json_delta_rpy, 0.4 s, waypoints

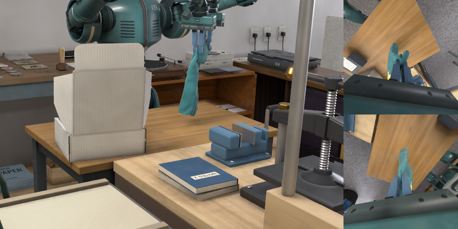R 488 11 277, -7 8 -99, -79 -62 1, 8. L 427 93 276, 7 -8 -99, 79 62 0, 6. Base. Camera 1969 -1110 561, -79 55 -27, 56 83 4

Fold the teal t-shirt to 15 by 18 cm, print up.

{"right": {"position": {"x": -2.2, "y": 22.8, "z": 24.4}, "rotation": {"roll": 0.0, "pitch": 0.0, "yaw": 12.3}, "grip": 0.06}, "left": {"position": {"x": -18.4, "y": 6.8, "z": 23.9}, "rotation": {"roll": 0.0, "pitch": 0.2, "yaw": 12.1}, "grip": 0.05}, "base": {"forward": 0.0, "left": -0.2, "turn_left": 0.0}}
